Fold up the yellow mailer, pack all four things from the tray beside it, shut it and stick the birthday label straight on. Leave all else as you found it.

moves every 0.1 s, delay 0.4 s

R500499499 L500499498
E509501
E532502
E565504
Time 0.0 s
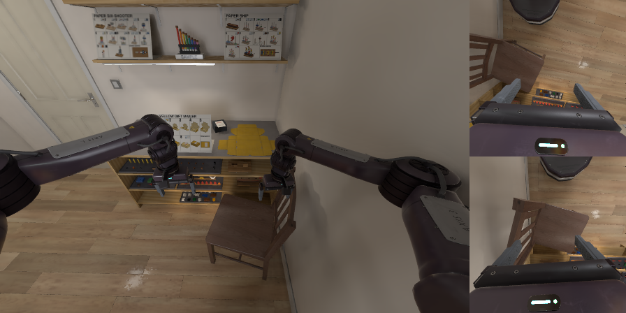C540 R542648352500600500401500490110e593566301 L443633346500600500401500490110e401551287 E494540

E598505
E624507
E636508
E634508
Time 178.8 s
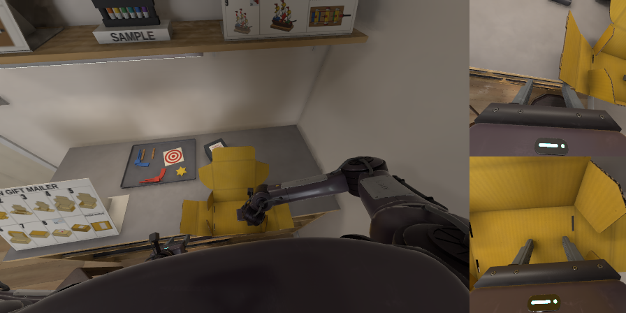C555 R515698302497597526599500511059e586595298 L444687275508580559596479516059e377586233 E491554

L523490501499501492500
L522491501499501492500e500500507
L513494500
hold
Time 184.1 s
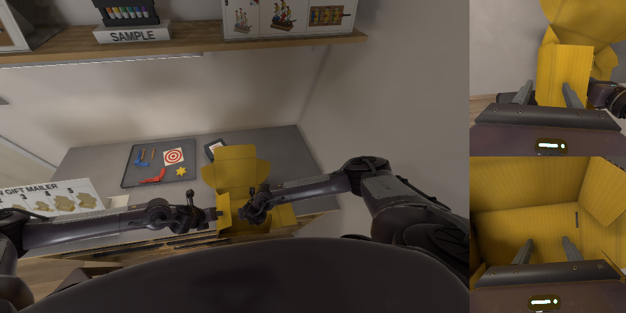C555 R516698304497596526600500510060e587594298 L478678296533589530592462510060e385586258 E491554

hold
L496503499
L493503498
L492503498
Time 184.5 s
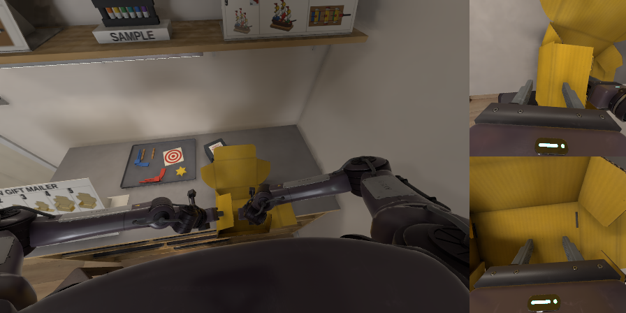C555 R516698303497596526600500510060e587594298 L478679296532590529593464510060e386587259 E491554

L493504498
L495504498
hold
hold
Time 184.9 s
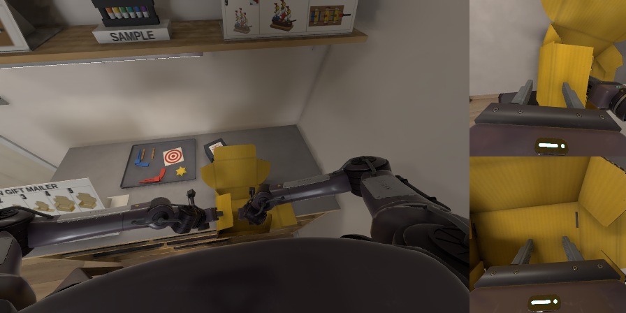C555 R516698303497596526600500510060e587594298 L477679296532590529593464510060e385587259 E491554

hold
R503493499498506501500
R505481498497512502500
R504474498497513503500
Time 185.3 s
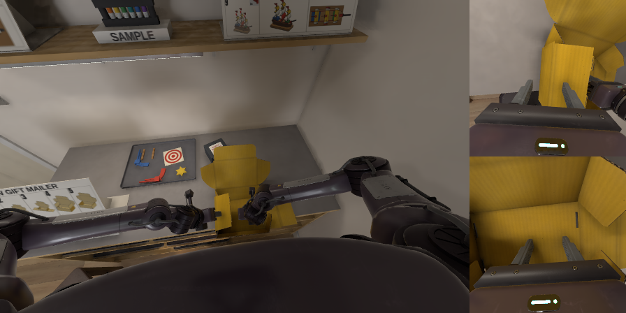C555 R516698303497596526600500510060e587594298 L476679295532590530593464511060e384586258 E491554

R504473498497513503500
R504473498497514503500
R503472498497513503500
R504472499497513502500
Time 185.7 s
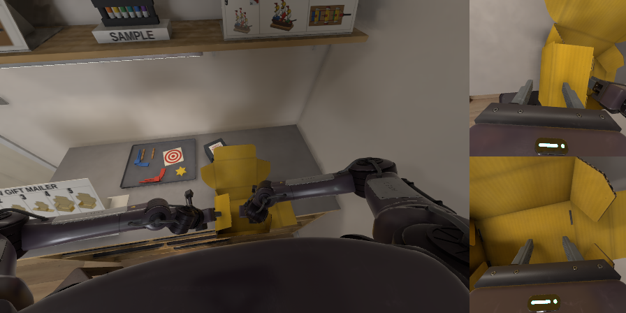C555 R517693303498597524600502498060e589594296 L476679295532590529593464511060e384586257 E491554

R505475500497514502540
R508485501497516502540
R510496501497517501540
R511501501497518501540
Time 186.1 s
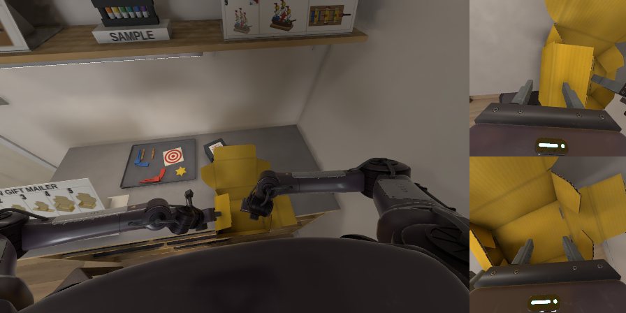C555 R519680302498598520597507478060e593592294 L476679295532590530593464511060e384586257 E491554

R511501502497518501540
R510501503498518501528
R510501502498518501500
R510501502497518501500
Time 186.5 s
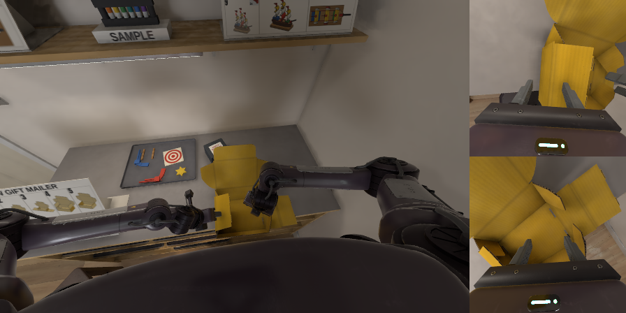C555 R523675303499599515589508454072e596591294 L476679295532590530593464511060e384586257 E491554

R510501501497518501500
R510501501497518502500
R511501502498518502500e507494497
R510501502498518501500e506495498
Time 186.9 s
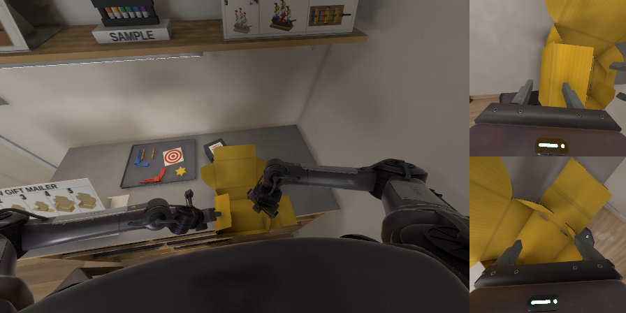C555 R527676304501599511572507431107e598590292 L476679295532590530593464511060e384586257 E491554

R509500501497518501500
R510500501497518501500
R510501501497518501500
R510501501497518501500
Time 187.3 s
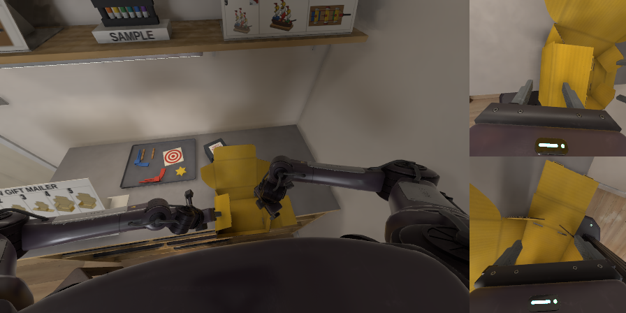C555 R532676305501600507550505414107e601589290 L476679295532590530593464511060e384586257 E491554

R510501501498517501500
R506500501499511501500
hold
hold
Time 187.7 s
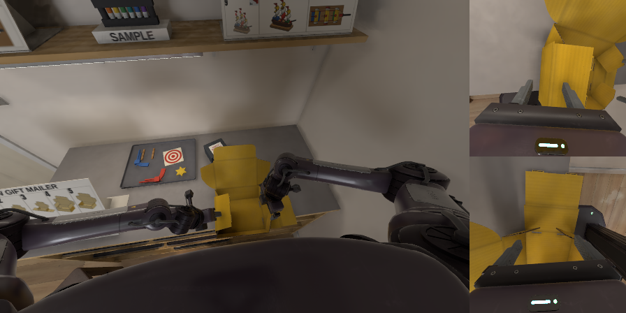C555 R536677306501600502524501403107e604588288 L476679295532590530593464511060e384586257 E491554

hold
hold
hold
R498500499
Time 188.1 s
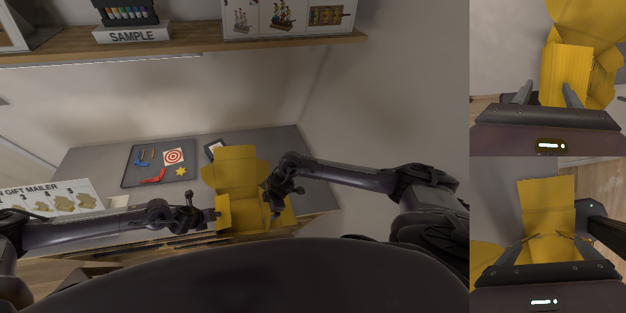C555 R538677307500600500511500401107e606587286 L476679295532590530593464511060e384586257 E491554

hold
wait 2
R500502499
R500504499
R499504499
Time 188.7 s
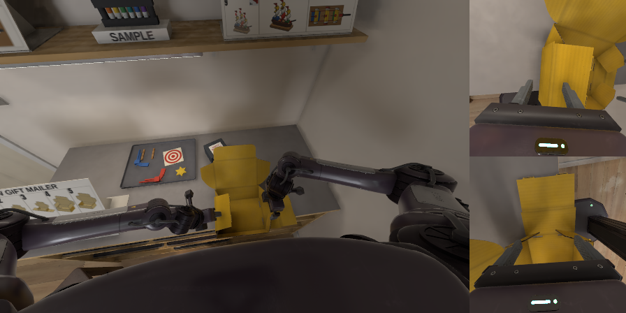C555 R538677306500600500511500401107e606587286 L476679295532590529593464511060e384586257 E491554

R499504499500500500490
R500504498
R500504497
R500504496
R500504496
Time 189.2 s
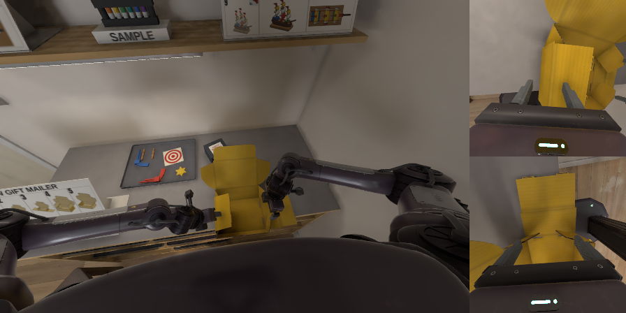C555 R538679307500600500511500401107e605588286 L476680295532590530593464511060e384586257 E491554

R500505495
R500505495
R499505494
R499505495499500500488
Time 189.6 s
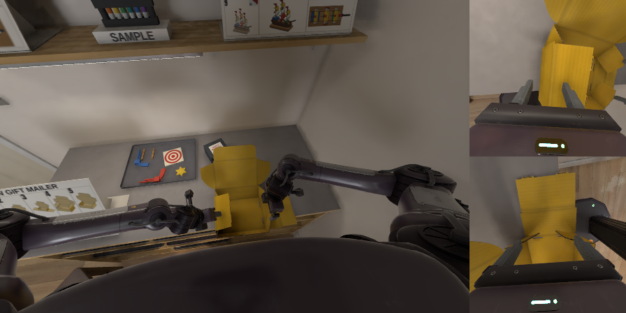C555 R538679306500600502511502401107e606588286 L476680295532590530593464511060e384586258 E491554

hold
hold
R499504497499499500484
R499505497
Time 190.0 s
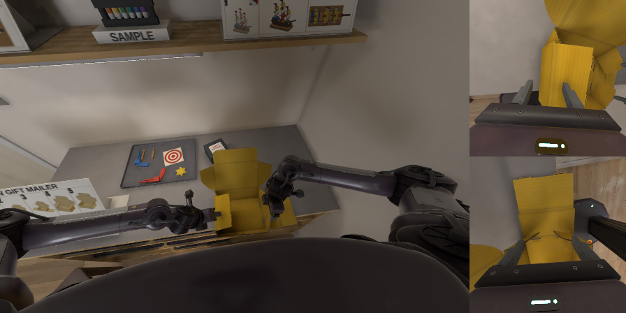C555 R538680305500600501511501401090e606588285 L475680295531590529593464511060e384586258 E491554

R500504498
R500504497500500500483
hold
R500503498
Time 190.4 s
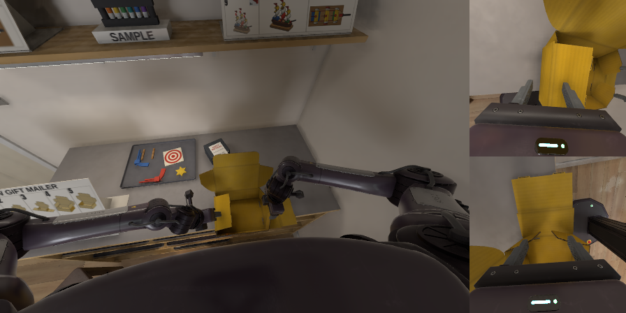C555 R538680304500600500511500401073e606589285 L475680295531590529593464511060e384586257 E491554

R500503497
R500504497
hold
hold
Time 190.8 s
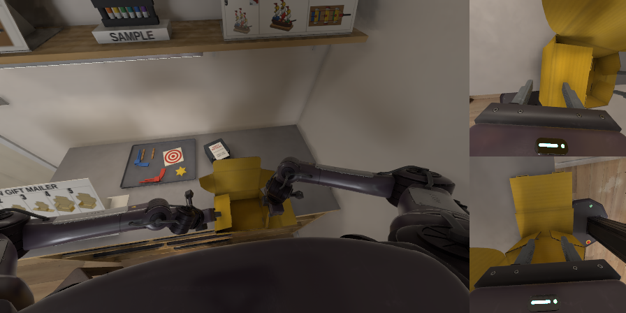C555 R538681304500600500511500401053e606589285 L475680295531590529593465511060e384586257 E491554

L501502499500501502486
L503502500
L504502499
L505501499500500502500
L503504499500500503485
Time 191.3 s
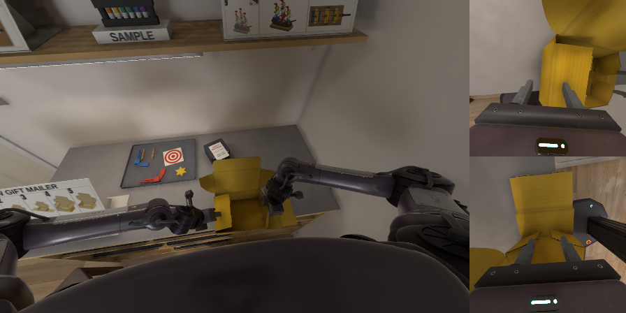C555 R538681304500600500511500401053e606589285 L476680295531591529593465510060e384586258 E491554

L503505499499500503500e508503511
L501507499499500504500e509503511
R500504497 L500507499500500505490
L500507499500500506500
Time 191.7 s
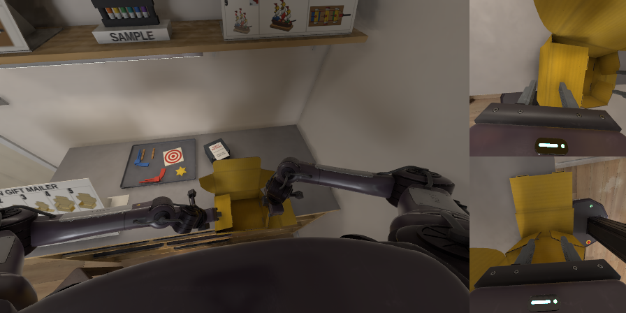C555 R538682304500600500511500401053e605589285 L478679296530591529594466510036e386588260 E491554

L499509499499500507500
L499509499499500507500
L498510499499500508494
L498511499499500508500
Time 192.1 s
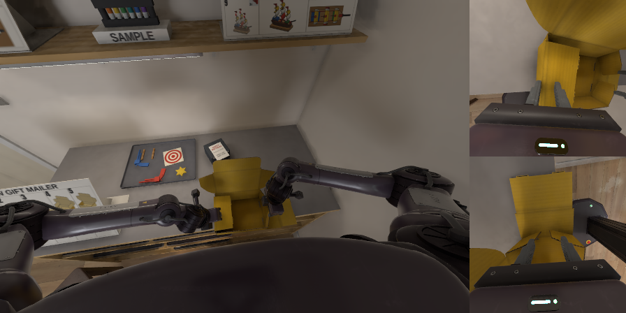C555 R538682304500600500511500401053e605589285 L479680296525592529595471510026e389589264 E491554

L499513499499500508500
L499514499499500508500
R500504497 L498515499499500508500
L499514499499500506497
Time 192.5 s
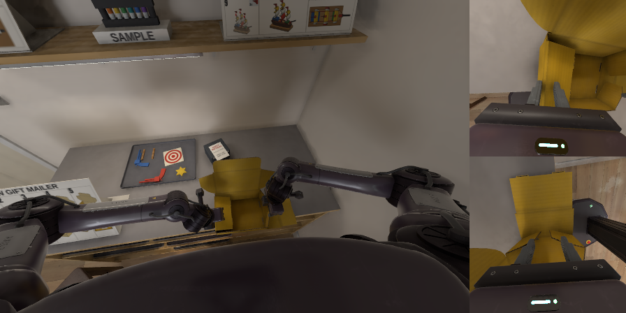C555 R538682304500600500511500401053e605589286 L480681296518594528597478510023e393591267 E491554

hold
L498509498
hold
L498509498499500501514
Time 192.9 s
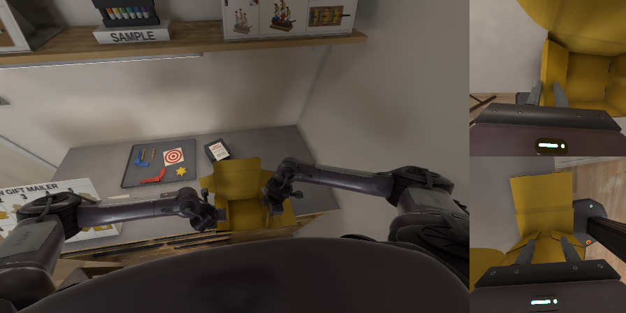C555 R538682304500600500511500401053e605589286 L480683296509596527599488510023e399595271 E491554

L499511499
L500513499500500502500
L500514500
L499510501500500502487
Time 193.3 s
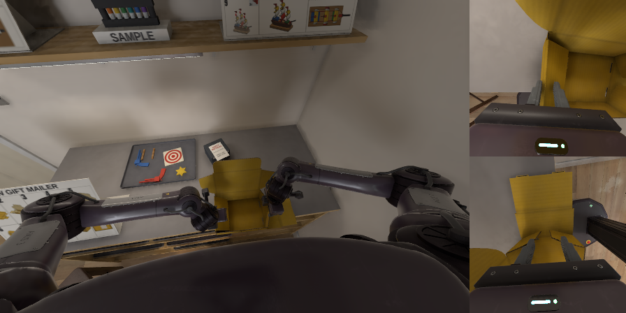C555 R538682304500600500511500401053e605589286 L480683296508596527599489511023e400595271 E491554

L497508499499500503500
L496510499499500504500
L496512499500501505500
L497514500500501505500
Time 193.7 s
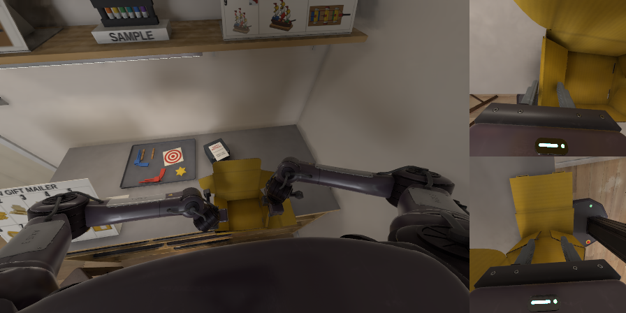C555 R538682304500600500511500401053e605589285 L481686296507596527599490511038e401596271 E491554

L497518501499500504500
L497521501499500504500
L497524501499500504500
L497525501499500504490
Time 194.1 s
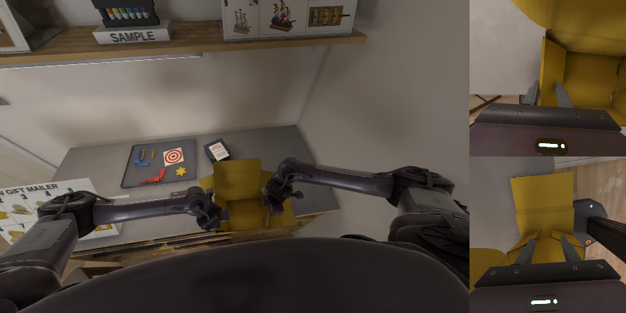C555 R538682304501600500511500401053e605589286 L481687297503596527599494510033e404597273 E491554

L497524501
hold
hold
hold
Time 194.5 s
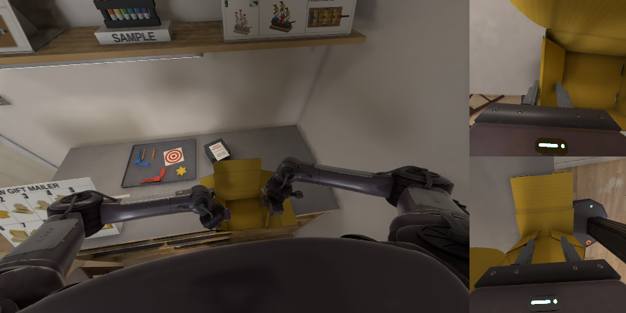C555 R538682305501600500511500401053e605589287 L481688299500596527599497511033e407599274 E491554

hold
hold
hold
hold
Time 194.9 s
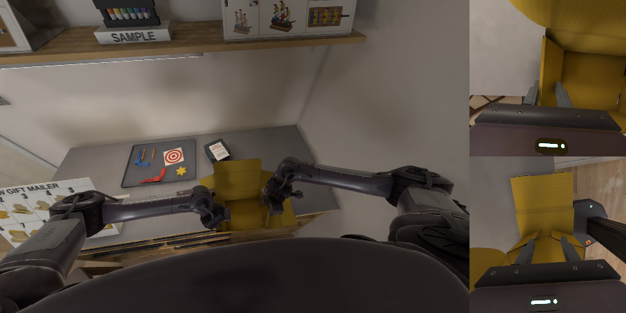C555 R538682305501600500511500401053e605589287 L481689299499596526599498511032e408599274 E491554

hold
hold
hold
hold
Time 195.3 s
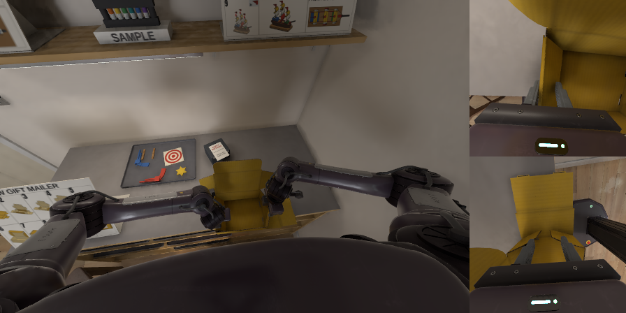C555 R538682305501600500511500401053e605589287 L481690298499597526599498511031e408600274 E491554

L499514499500501502504
hold
L499513499499500501500
L499512499499500501504
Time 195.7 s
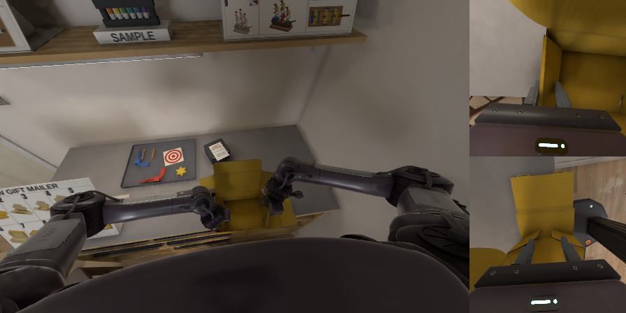C555 R538682305501600500511500401053e605589286 L481690298499597526599498511030e408600274 E491554

hold
hold
hold
hold
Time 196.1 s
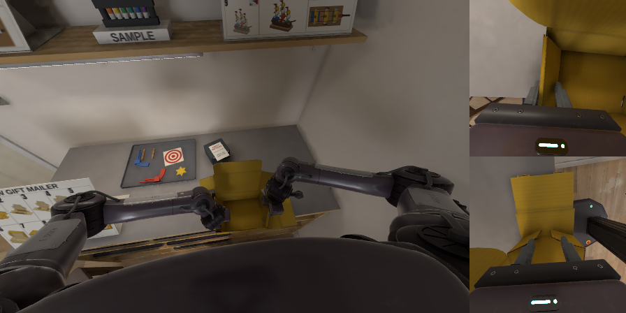C555 R538682304501600500511500401053e605589286 L481691298498597526599499511030e408600274 E491554

hold
hold
hold
hold
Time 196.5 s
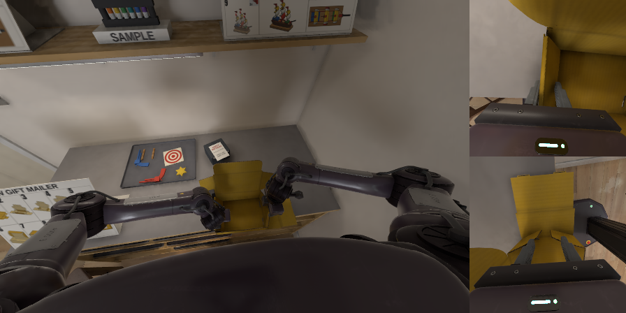C555 R538682304501600500511500401053e606589286 L480691298498597526599499510028e408600273 E491554

hold
L500507498500500501507
hold
hold
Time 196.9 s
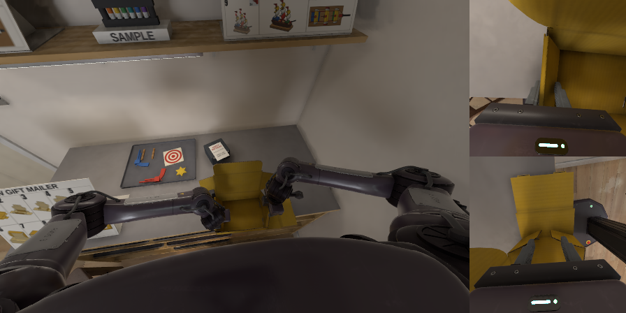C555 R538682304501600500511500401053e606589285 L480692298498597526599499511027e408600273 E491554

hold
hold
L501505498
hold
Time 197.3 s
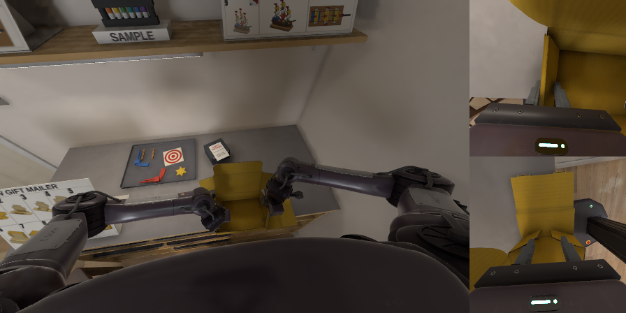C555 R538682304501600500511500401053e606589285 L480692298497597526599500511026e408600273 E491554

hold
L501499498500500499515
L501494498
L498491499500500500486
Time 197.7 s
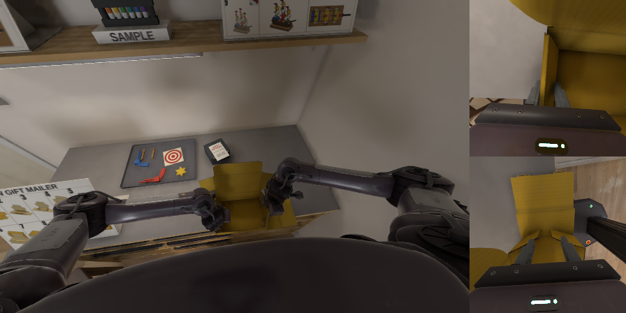C555 R538682304501600500511500401053e606589285 L480693297497597526599500511026e409600273 E491554

L498491499500500501477
L498495499
L498499498
L497500498
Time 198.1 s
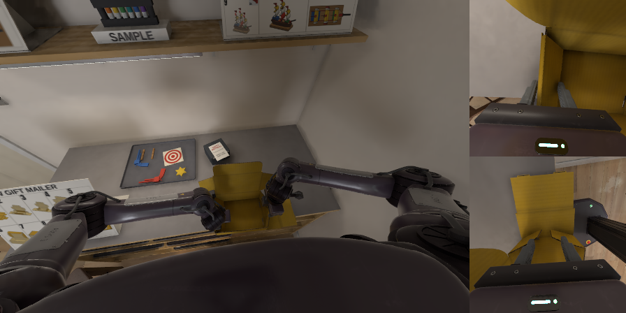C555 R538682304500600500511500401053e605589285 L480690297498597526599499511041e408600272 E491554

L497500499500500500480
L500500499
L501500498
L500500498
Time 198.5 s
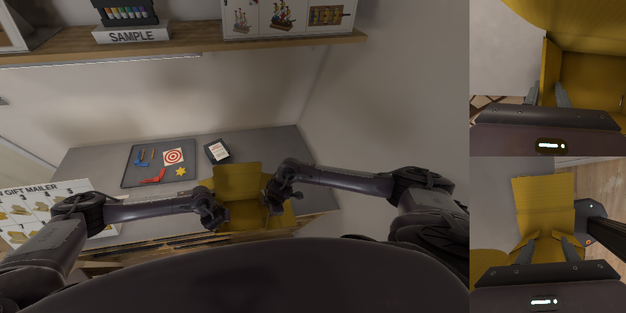C555 R538682304500600500511500401053e605589285 L479689297497597526599500511024e408600272 E491554

L500500499500500500493
L499500499500500500494
L500500499500500500495
L499500499500500500495
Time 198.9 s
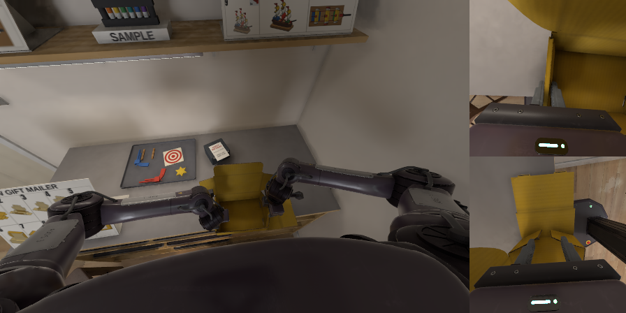C555 R538682303501600500511500401053e606589285 L479689297497597526599500511013e407599272 E491554

L499500499500500500495
hold
hold
hold
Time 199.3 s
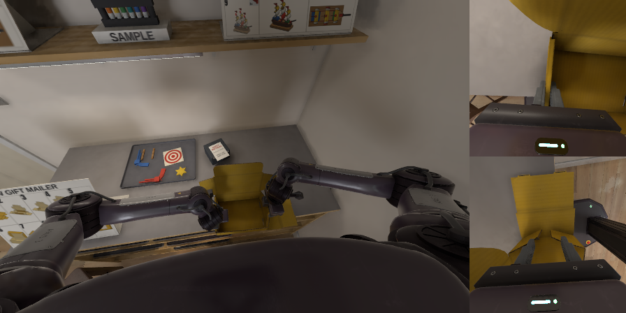C555 R538682303501600500511500401053e606589285 L478689297498597526599500511009e406599272 E491554

hold
hold
hold
L499500499
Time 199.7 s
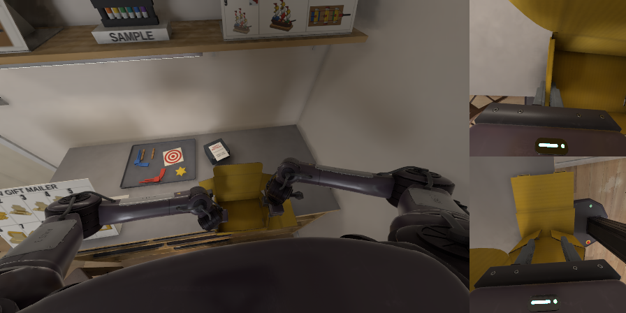C555 R538682303500600500511500401053e605589285 L478689297497597526599500510008e406599272 E491554

L498500499
hold
hold
hold
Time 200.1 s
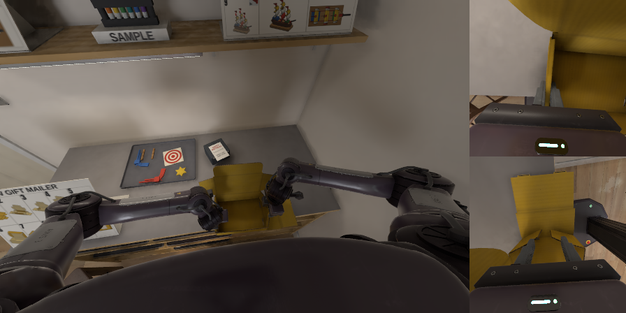C555 R538682303500600500511500401053e605589285 L478689297497597526599500510008e406599272 E491554

L498501499
L498503499
L498504499
L498506499
L499507499
L499508499
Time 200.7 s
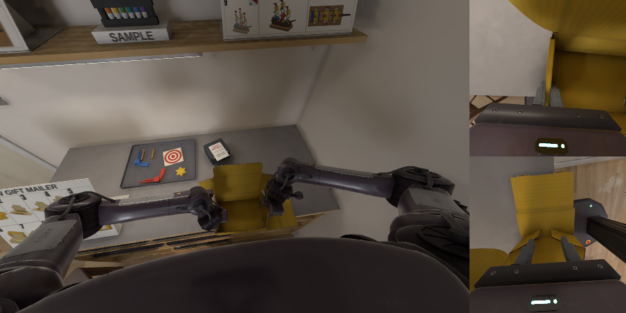C555 R538682304500600500511500401053e605589285 L478689297497597526599500510008e406599272 E491554

hold
hold
L499508499500500500515
L499507499500500500512
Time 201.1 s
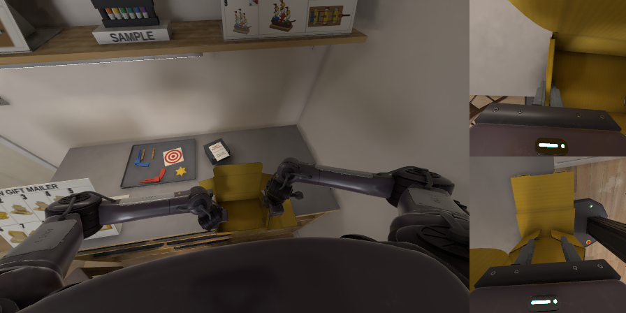C555 R538682304500600500511500401053e605589285 L478689297497597526599500510008e406599272 E491554

hold
L499505499
L499498499
hold
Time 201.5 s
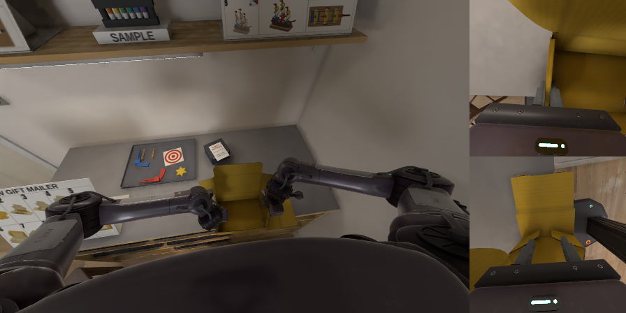C555 R538682304501600500511500401053e605589286 L478689297497597526599500510008e406599273 E491554

L498497499
hold
L499499500
hold
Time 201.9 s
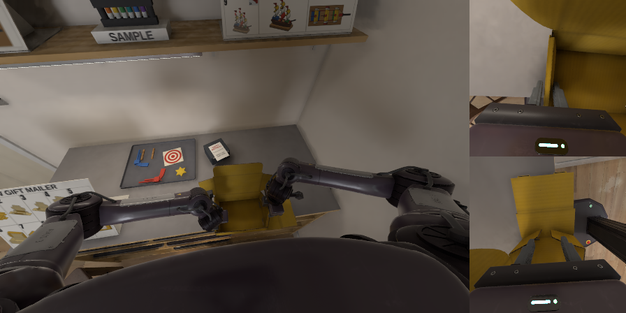C555 R538682303500600500511500401053e605589285 L478690296497597526599500510020e406599272 E491554

hold
hold
L499499499500500500480
hold
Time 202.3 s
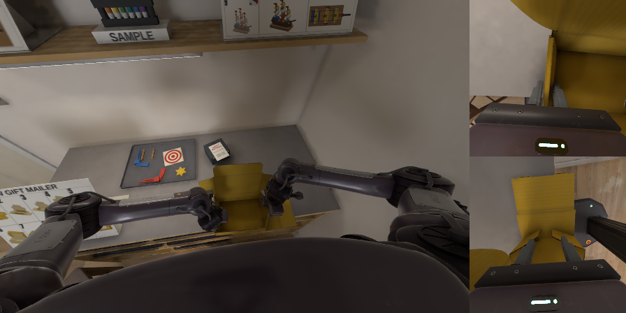C555 R538682303500600500511500401054e606589285 L478690297497597526599500510020e406599272 E491554

L499500499500500501500
hold
L499499499500500501500
hold
L501499499500500501500
hold
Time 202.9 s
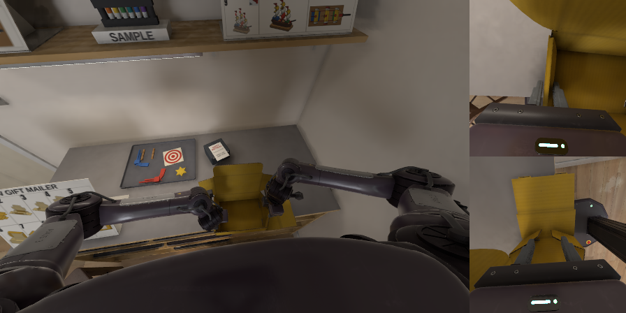C555 R538682303500600500511500401054e606589285 L478690297496597526599501510011e406599272 E491554

hold
hold
hold
L501503499500500500506
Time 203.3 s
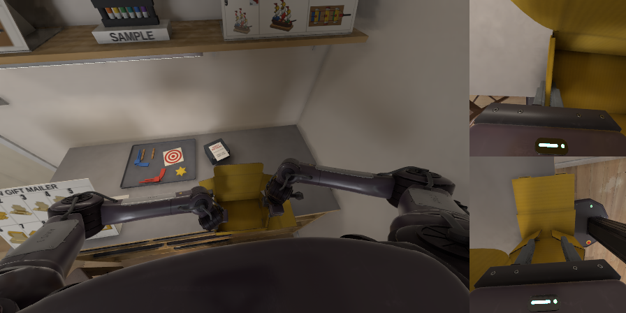C555 R538682303501600500511500401053e606589285 L478690297495597525599502510008e407600272 E491554

L501506499
L501508500
L501508500
L500510500500499501506
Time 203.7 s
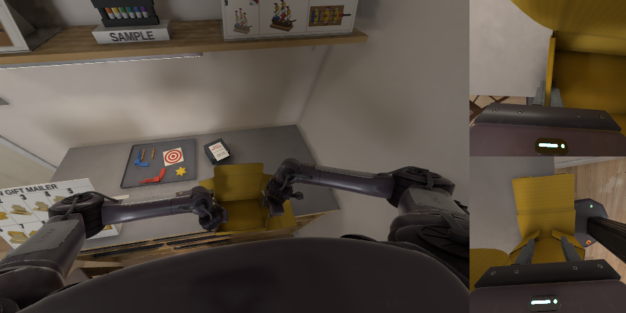C555 R538682303501600500511500401053e606589285 L478690297496597525599502510008e407600272 E491554

L500511500
L500511500
L500511500
L500511500
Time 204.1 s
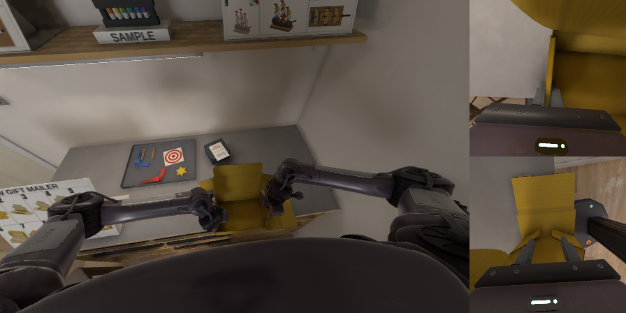C555 R538682304501600500511500401053e606589285 L478692297497597526599501510009e407599273 E491554

L500509500499500502506
L500509500
L500509500
L500508500
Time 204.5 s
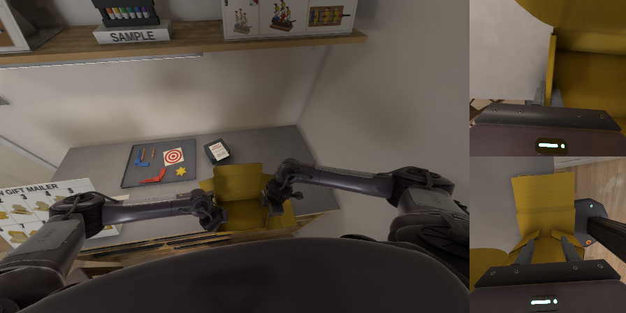C555 R538682304500600500511500401054e606589285 L478694298497597526599501510009e407600273 E491554

hold
hold
hold
L500505499500499502515
